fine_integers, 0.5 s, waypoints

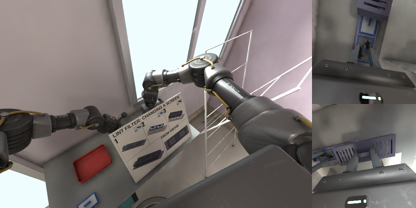R 597 -182 960, 10 3 -99, 28 -96 0, 35. L 551 -16 911, 12 -40 -91, -96 -27 -1, 28. Base. Camera 125 -31 1590, 64 -26 -73, -38 -93 0
59749,-18208,96021,-30922,-4395,-1647,3492,55130,-1587,91126,22609,-17202,5028,2820,0,0,0

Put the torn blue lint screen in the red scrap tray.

59727,-18195,96057,-30924,-4397,-1646,13,55074,-1540,90867,22608,-17201,5046,20,7,0,2
